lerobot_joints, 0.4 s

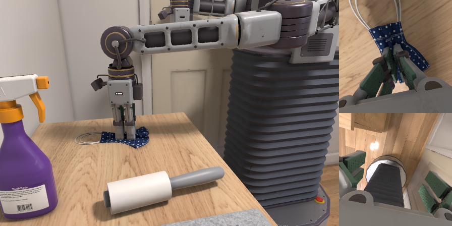R joints 94 23 -84 98 95 -97 76, 507 15 991, 0 0 -100, 0 -100 0, 112. L joints 79 33 -82 46 82 -85 -2, 746 364 819, -1 -1 -100, -25 -97 1, 6. Torso joints 271. Camera 772 983 1098, -21 -91 -35, -97 23 0
{"right_j1.pos": 94.4, "right_j2.pos": 22.7, "right_j3.pos": -84.3, "right_j4.pos": 98.4, "right_j5.pos": 94.9, "right_j6.pos": -96.8, "right_j7.pos": 76.2, "right_grip.pos": 100, "left_j1.pos": 79.2, "left_j2.pos": 33.1, "left_j3.pos": -82.1, "left_j4.pos": 46.2, "left_j5.pos": 82.4, "left_j6.pos": -85.2, "left_j7.pos": -1.7, "left_grip.pos": 5, "t1.pos": 270.8}

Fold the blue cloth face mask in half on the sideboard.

{"right_j1.pos": 94.4, "right_j2.pos": 22.8, "right_j3.pos": -84.2, "right_j4.pos": 98.5, "right_j5.pos": 95.0, "right_j6.pos": -96.8, "right_j7.pos": 76.2, "right_grip.pos": 100, "left_j1.pos": 80.1, "left_j2.pos": 33.1, "left_j3.pos": -81.6, "left_j4.pos": 46.5, "left_j5.pos": 82.3, "left_j6.pos": -86.4, "left_j7.pos": -1.6, "left_grip.pos": 0, "t1.pos": 270.8}
